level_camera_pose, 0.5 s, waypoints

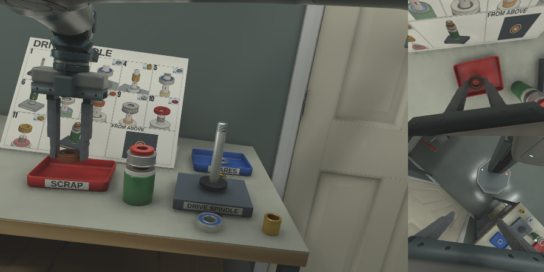R 471 -71 709, 0 100 0, -81 0 -59, 128. L -244 236 615, 0 100 0, 100 0 5, 46. Base. Camera 1173, 3 26 97, 99 -13 0
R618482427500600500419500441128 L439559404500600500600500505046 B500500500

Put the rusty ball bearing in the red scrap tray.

L439568404500600500600500505036
